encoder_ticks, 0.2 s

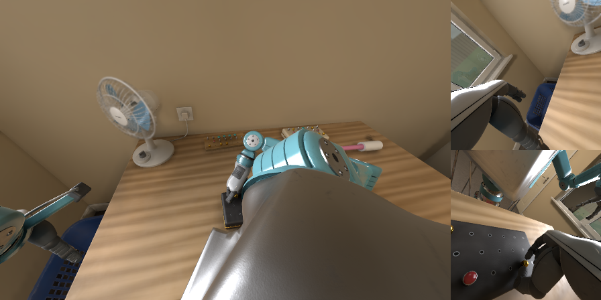R joints -43 36 46 126 95 -84 -80, 204 -376 50, 2 5 -100, 30 95 6, 9, tips 17 29 106, 18 63 108, 7 44 65. L joints 79 2 -66 107 34 -115 78, 471 -43 225, 0 0 -100, -100 0 0, 96, tips 15 12 123, 21 -106 124, 4 -106 125. Torso joints 251. Base. Head -68 42. Camera 123 -77 562, 28 -69 -67, -93 -38 0
1553,2463,2567,3485,3128,1088,1135,9,17,29,106,18,63,108,7,44,65,2947,2072,1294,3266,2429,737,2937,96,15,12,123,21,-106,124,4,-106,125,251,0,0,2048,1277,2524

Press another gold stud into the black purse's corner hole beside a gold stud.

1553,2463,2567,3485,3128,1088,1134,11,17,29,106,17,65,108,6,44,71,2947,2072,1294,3266,2429,737,2937,96,15,12,123,21,-106,124,4,-106,125,251,0,0,2048,1279,2524
